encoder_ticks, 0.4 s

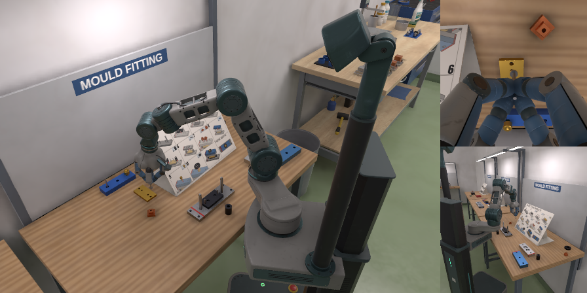R joints 65 -77 20 98 11 55 -9, 552 -105 978, 14 -9 -99, 97 20 12, 0, tips 0 -9 157, 10 0 157, 0 11 158, -9 0 157. Torso joints 590. Base. Camera 154 794 1819, 11 -80 -59, -99 -14 -1
2791,1166,2273,3161,2178,2673,1945,0,0,-9,157,10,0,157,0,11,158,-9,0,157,590,0,0,2048

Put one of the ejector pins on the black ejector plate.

2892,999,2094,3421,2193,2579,2009,0,0,2,152,-5,1,148,1,-7,148,3,1,151,590,0,0,2048
